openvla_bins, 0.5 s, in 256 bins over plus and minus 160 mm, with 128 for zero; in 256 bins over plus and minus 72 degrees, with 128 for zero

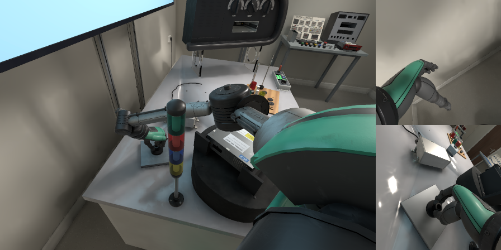R -136 93 715, -5 75 65, 79 -37 49, 13, tips 13 34 123, 25 60 124, 8 64 125, -10 43 56, -22 42 51. L -509 302 313, -5 76 65, 97 18 -14, 96, tips 15 12 123, 21 -106 124, 4 -106 125, -13 -107 122, -28 -104 102. Base. Head -42 38. Camera 1349, 5 -75 -66

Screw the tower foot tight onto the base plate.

128 128 128 127 148 144 39 122 99 142 131 142 133 130 145 136 128 128 128 128 128 128 128 128 128 128 128 128 255 128 128 128 128 128 128 128 128 128 128 128 128 128 128 128 128 128 128 128 128
